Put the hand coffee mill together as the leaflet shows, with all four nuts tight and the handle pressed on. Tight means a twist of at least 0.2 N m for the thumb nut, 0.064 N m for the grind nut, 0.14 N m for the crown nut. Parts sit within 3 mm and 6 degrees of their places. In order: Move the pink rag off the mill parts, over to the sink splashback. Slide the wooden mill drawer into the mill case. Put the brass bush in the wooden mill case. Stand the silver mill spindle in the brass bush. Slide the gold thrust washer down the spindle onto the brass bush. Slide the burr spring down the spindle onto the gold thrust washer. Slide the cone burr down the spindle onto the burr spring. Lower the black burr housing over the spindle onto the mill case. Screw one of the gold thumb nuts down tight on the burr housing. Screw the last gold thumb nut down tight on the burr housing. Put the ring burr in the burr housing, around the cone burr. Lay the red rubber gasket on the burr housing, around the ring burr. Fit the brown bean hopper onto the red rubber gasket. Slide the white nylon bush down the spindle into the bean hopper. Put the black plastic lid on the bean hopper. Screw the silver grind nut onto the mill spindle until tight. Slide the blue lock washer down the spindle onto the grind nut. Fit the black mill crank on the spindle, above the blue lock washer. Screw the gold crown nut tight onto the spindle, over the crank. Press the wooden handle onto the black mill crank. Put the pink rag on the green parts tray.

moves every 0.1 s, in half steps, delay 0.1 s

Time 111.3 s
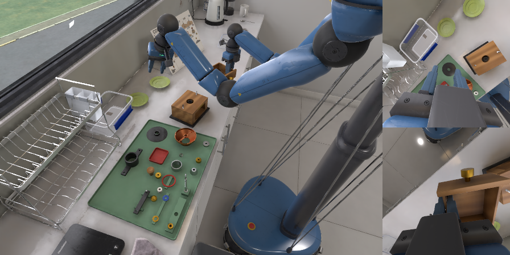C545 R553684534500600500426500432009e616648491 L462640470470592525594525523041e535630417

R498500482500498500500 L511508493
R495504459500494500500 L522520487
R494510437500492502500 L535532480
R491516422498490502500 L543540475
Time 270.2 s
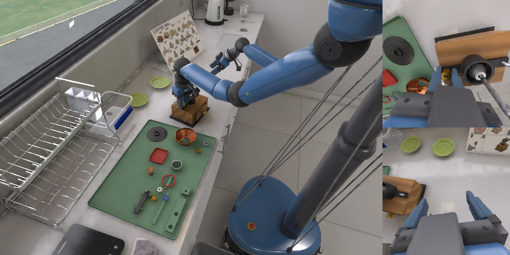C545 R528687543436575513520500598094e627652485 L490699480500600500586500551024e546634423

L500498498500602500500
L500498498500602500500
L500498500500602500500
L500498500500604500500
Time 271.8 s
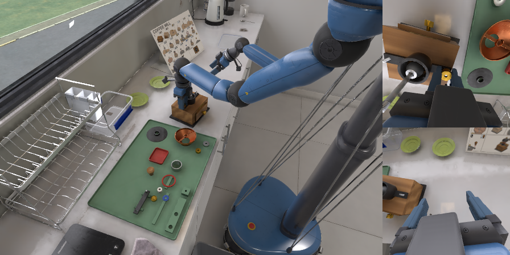C545 R528687543436575513520500598094e627652485 L491699480500600500452500412024e546634423

L502498498500500500512
hold
hold
hold
hold
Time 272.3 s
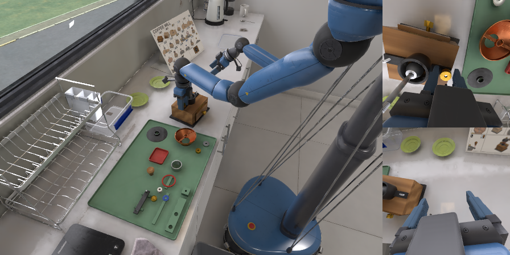C545 R528687543436575513520500598094e627652485 L491699480500600500452500412036e546634423

L500500500500496500500
L500500502500478500500
L500500502500454500500
L500500500500428500500
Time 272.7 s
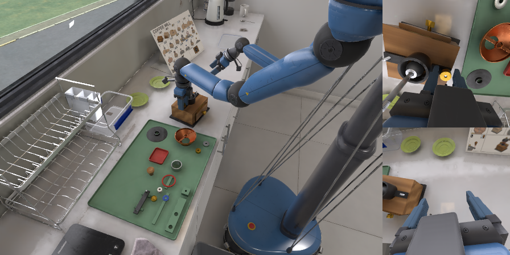C545 R528687543436575513520500598094e627652485 L491699480500600500459500409036e546634423

L500500498500408500500
L500500498500400500500
L500498500500398500500
L500498500500396500500
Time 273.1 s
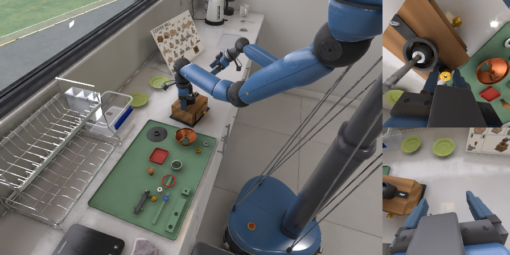C545 R528687543436575513520500598094e627652485 L491699480500600500521500402036e546634423

L500498500500398500500
L500500500500398500500
L502500500498398500500
L502498500498396500500
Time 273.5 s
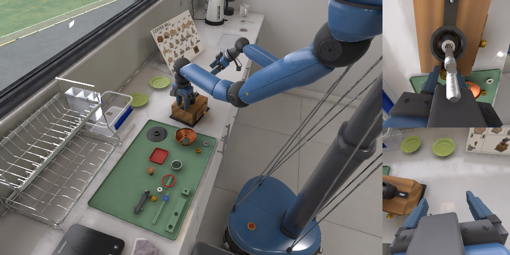C545 R528687543436575513520500598094e627652485 L491699480500600500589500454036e546634423

L500498500500396500500
L500500498500398500500
L500500498500398500500
L500500500500398500500
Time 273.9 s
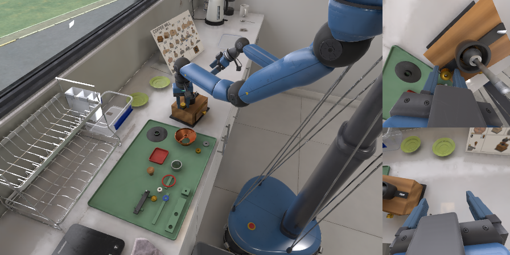C545 R528687543436575513520500598094e627652485 L491699480500600500596500530036e546634423

L500500500500396500500
L500500500500396500500
L502500500500398500500
L502500500500398500500
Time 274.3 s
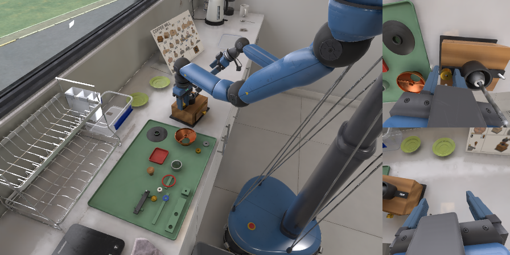C545 R528687543436575513520500598094e627652485 L490699480500600500555500584036e546634423

L500500500500402500500
L500498500500420500500
L500498500500442500500
L500498498500468500500
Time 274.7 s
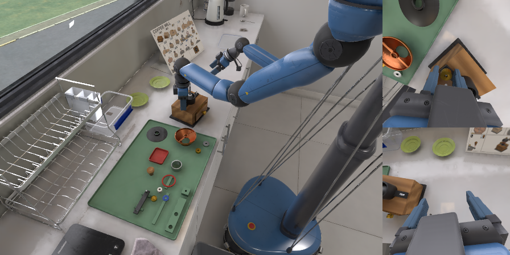C545 R528687543436575513520500598094e627652485 L491699480500600500488500599036e546634423

hold
hold
hold
L500500500500500500494
hold
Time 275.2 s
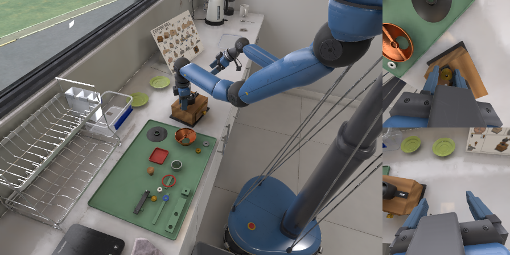C545 R528687543436575513520500598094e627652485 L491699480500600500474500596036e546634423

hold
L500498500500500502494
hold
L502500498500500500494
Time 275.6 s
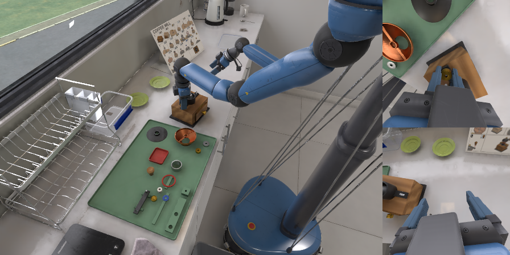C545 R528687543436575513520500598094e627652485 L490699480500600500473500596025e546634423

hold
hold
L502500498500512500500
L502500498500534500500
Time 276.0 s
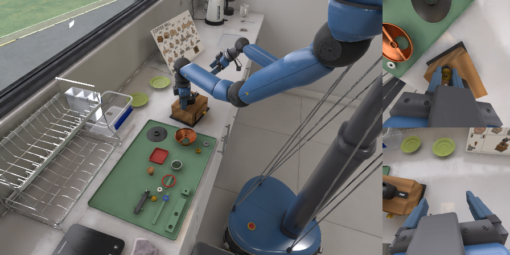C545 R528687543436575513520500598094e627652485 L490699480499600500474500597024e546634423

L502500498500560500500
L502500498500584500500
L500500500500598498500
L502500500498602498500
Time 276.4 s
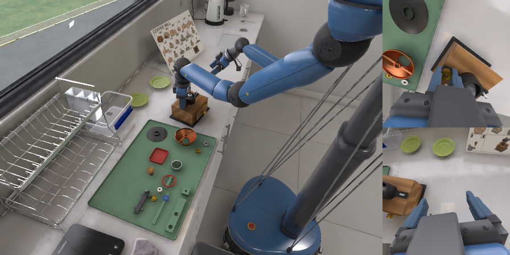C545 R528687543436575513520500598094e627652485 L490699480499600500525500597024e546634422

L500500500500602500500
L500500500500604500500
L500500500500604500500
L500498500500602500500
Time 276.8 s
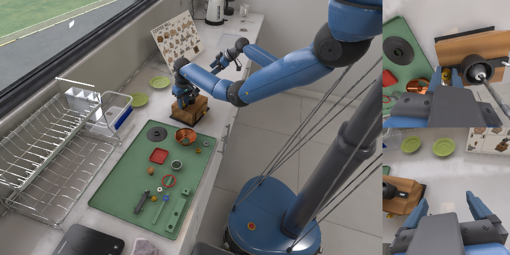C545 R528687543436575513520500598094e627652485 L490699480500600500586500551024e546634423

L500498500500590500500
L500498500500570500500
L500498500500546500500
L500498500500520500500
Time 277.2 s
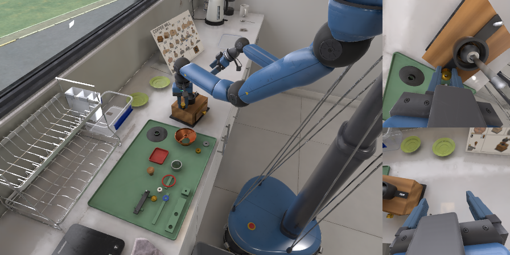C545 R528687543436575513520500598094e627652485 L490699480500600500600500494024e546634423

L500498500500506500500
hold
hold
L500498500500544500500
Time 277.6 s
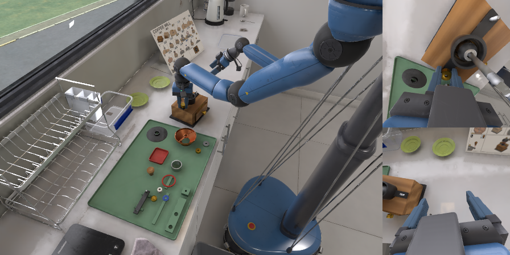C545 R528687543436575513520500598094e627652485 L490699480500600500599500489024e546634423

L500500500500580500500
L502500500500558500500
L502500498500522500500
hold
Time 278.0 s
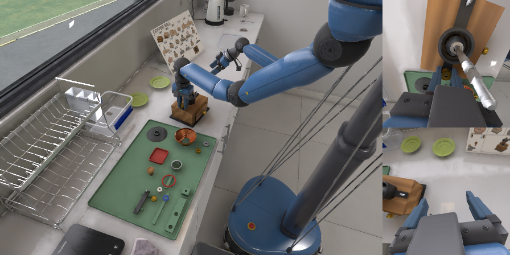C545 R528687543436575513520500598094e627652485 L491699480500600500588500453024e546634423

hold
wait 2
L500500500500544500500
L500500500500580500500
L500500500500560500500
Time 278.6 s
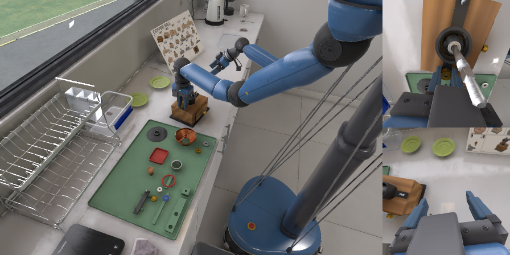C545 R528687543436575513520500598094e627652485 L491699480500600500581500441024e546634423

hold
L502500500500504500504
hold
hold
hold
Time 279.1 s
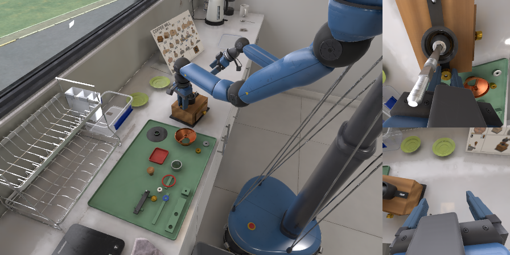C545 R528687543436575513520500598094e627652485 L491699480500600500563500422025e546634423

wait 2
L502500498500544500500
L502500498500580500500
L502500498500560500500
L500500498500522500500
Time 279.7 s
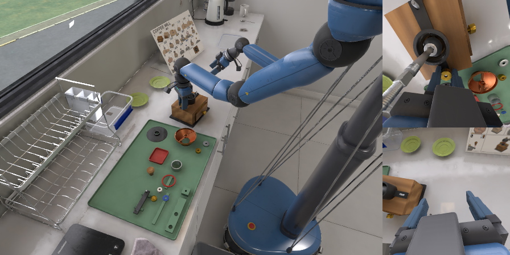C545 R528687543436575513520500598094e627652485 L491699480500600500538500407026e546634423

hold
hold
L500498498500500500490
hold
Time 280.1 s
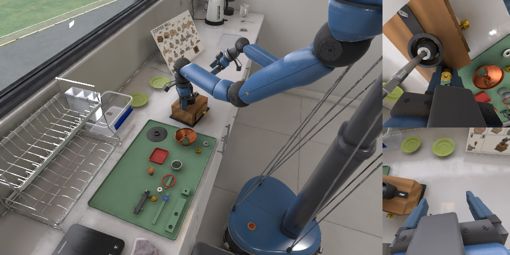C545 R528687543436575513520500598094e627652485 L491699480500600500528500404025e546634423

hold
hold
hold
hold
L500500498500532500500
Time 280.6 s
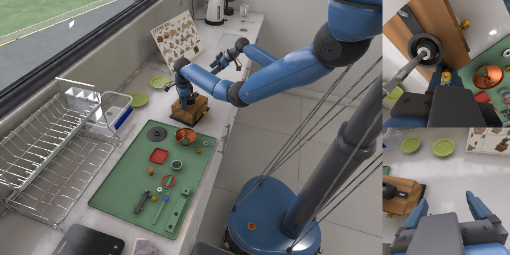C545 R528687543436575513520500598094e627652485 L491699480500600500528500404025e546634423

L500500498500560500500
L500500498500544500500
hold
hold
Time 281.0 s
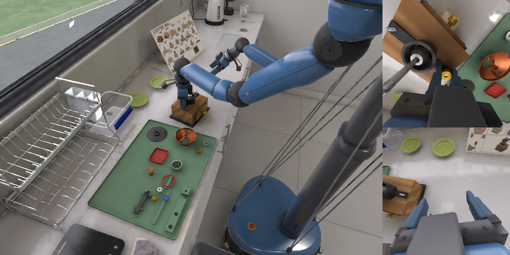C545 R528687543436575513520500598094e627652485 L491699480500600500501500400024e546634423

L502500498500534500500
L502500498500560500500
L502500498498546500500
hold
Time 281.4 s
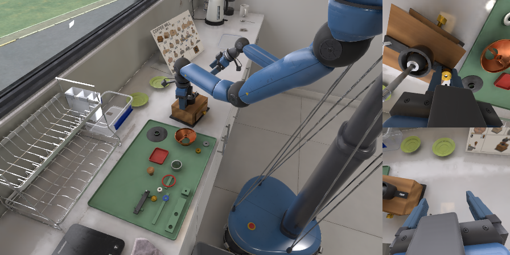C545 R528687543436575513520500598094e627652485 L491699480500600500475500403024e546634422

hold
hold
L502500498500534500500
L502498498500560500500
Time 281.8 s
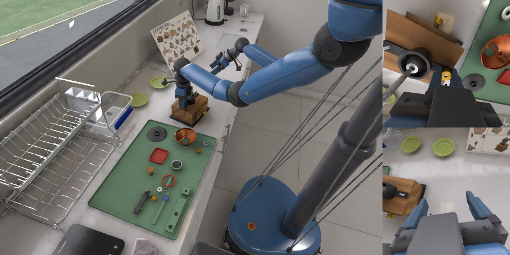C545 R528687543436575513520500598094e627652485 L491699480500600500463500407024e546634423

L502498498500546500500
hold
hold
hold
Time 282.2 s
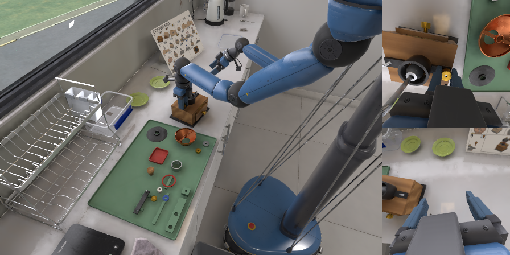C545 R528687543436575513520500598094e627652485 L491699480500600500446500416024e546634422

L502498498500504500515
L502498498500502500513
hold
L500498500
L500494500
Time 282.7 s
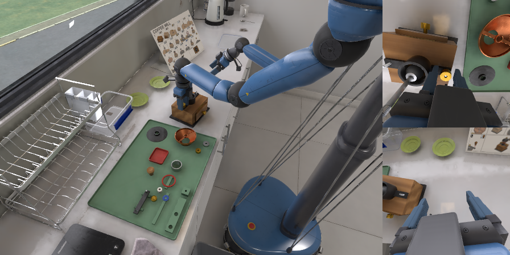C545 R528687543436575513520500598094e627652485 L491699480500600500445500416038e546634422

L498484500
L498474498
L500464496500498500500
L499464490500488498500
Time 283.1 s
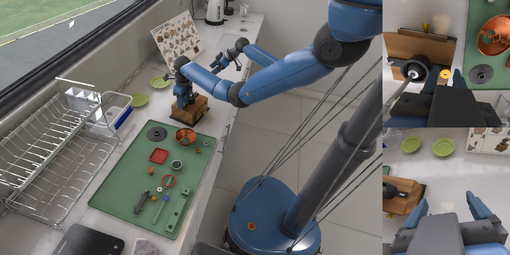C545 R528687543436575513520500598094e627652485 L491696480500600500445500416037e546635422

L496474479500474498500
L495488471500466500500
L496494469500462500500
L495496471500462500500
